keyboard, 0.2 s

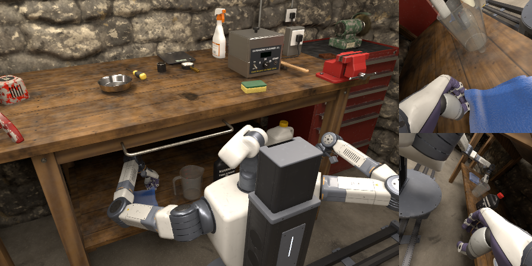R 454 856 1054, 1 100 1, -100 1 9, 30, tips 15 24 125, 21 70 126, 4 69 125, -13 70 121, -28 72 109. L -276 1033 1195, -16 98 -10, -84 -19 -51, 0, tips 15 -43 122, 21 -58 124, 4 -56 124, -13 -57 121, -28 -58 109. Base. Camera 1477, -1 50 87, 100 2 0

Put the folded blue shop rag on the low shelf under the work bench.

R> x1 L> d2 w1 k2 q3 j2 ring 0 1 0
